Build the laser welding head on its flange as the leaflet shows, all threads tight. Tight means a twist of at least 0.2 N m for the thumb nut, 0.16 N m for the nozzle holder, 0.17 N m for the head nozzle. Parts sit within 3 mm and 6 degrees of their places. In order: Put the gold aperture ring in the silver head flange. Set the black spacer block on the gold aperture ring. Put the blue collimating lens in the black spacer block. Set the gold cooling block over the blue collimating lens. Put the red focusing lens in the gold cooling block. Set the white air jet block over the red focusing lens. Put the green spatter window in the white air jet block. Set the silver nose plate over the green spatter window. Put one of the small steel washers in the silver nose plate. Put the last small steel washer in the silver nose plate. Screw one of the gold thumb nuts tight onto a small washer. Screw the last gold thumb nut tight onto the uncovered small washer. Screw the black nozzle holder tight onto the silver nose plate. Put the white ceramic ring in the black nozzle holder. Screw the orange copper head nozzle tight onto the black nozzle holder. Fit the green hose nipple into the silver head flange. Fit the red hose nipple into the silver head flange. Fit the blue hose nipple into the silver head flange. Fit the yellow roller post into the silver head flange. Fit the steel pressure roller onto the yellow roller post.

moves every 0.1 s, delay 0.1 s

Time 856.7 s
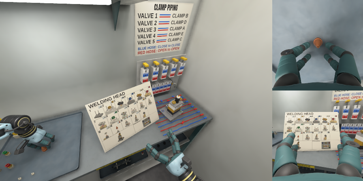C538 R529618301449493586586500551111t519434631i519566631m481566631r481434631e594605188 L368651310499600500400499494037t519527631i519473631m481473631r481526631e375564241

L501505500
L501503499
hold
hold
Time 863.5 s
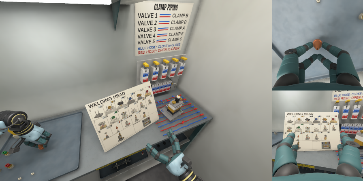C538 R529617301449493586586500551111t519434631i519566631m481566631r481434631e594605188 L374638308498600500400498496020t519517630i519482631m481493630r481505631e376561233

L522484492499502500500
L523484492
L523485492
L523484492500501499500
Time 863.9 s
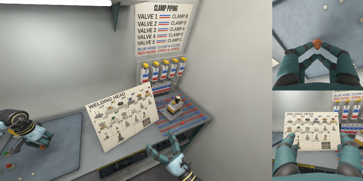C538 R529618301449493586586500551111t519434631i519566631m481566631r481434631e594605188 L380634305498600500400498497020t519517630i519482631m481493630r481505631e376562230

L523483492500501499500
L523484492
L523485492499502500500
L523485492
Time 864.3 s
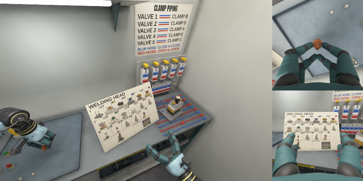C538 R529618301449493586586500551111t519434631i519566631m481566631r481434631e594606188 L387630303499600500400499498020t519517630i519482631m481493630r481505631e377562228

L524484493
L523484494
L523484495500501499500e500503499
L523483495
